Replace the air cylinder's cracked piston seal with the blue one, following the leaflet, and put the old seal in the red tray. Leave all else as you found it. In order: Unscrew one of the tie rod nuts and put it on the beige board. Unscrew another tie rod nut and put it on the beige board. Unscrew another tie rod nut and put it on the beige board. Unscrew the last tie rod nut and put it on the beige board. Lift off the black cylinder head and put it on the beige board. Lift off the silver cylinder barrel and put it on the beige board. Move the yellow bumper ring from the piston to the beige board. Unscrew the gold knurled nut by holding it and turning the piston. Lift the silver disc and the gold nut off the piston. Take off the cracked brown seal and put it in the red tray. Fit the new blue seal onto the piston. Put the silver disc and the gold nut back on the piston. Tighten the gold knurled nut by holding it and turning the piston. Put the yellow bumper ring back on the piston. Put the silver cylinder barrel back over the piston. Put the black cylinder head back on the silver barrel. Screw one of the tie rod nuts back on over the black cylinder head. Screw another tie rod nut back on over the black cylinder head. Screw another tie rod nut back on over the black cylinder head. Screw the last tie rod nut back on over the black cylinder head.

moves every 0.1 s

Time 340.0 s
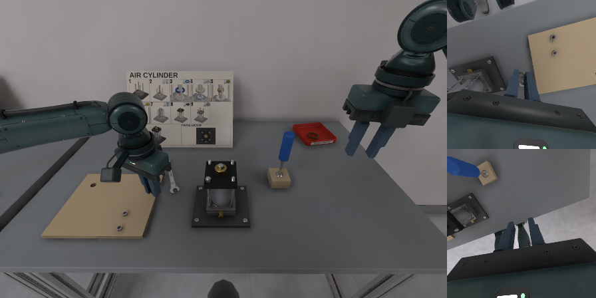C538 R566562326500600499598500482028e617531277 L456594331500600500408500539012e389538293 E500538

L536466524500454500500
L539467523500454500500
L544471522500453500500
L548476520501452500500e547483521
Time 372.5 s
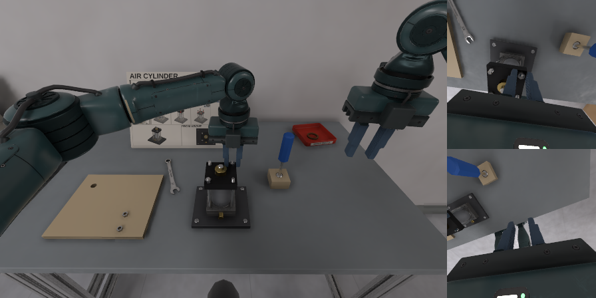C538 R566563326500600499598500482028e618531277 L503588347500600500600500493021e436537312 E500538

hold
L500493500
L499482500
L495474499500497500500
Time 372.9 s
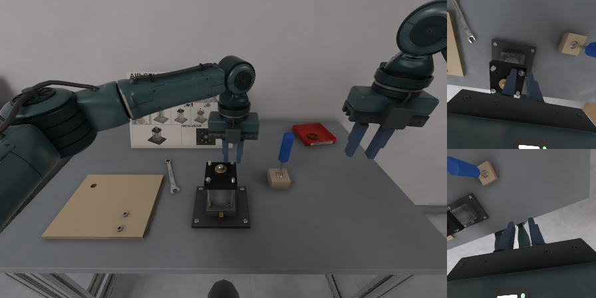C538 R566563326500600499598500482028e618531277 L503583347500600500600500494021e436536312 E500538

L486475499500491500500
L473483497500481500500
L458492494499470500500e460495494
L448500491499462500500e450498490
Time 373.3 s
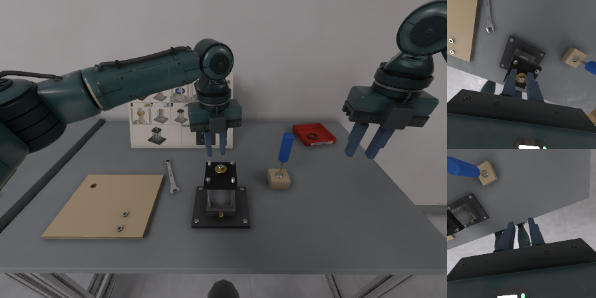C538 R566563326499600499598500482028e618531277 L490577345500600500597500526021e426532310 E500538

L444505490500459500500e447502486
L445510489500458500500e450504483
L446515488499457500500
L449523487499458500504
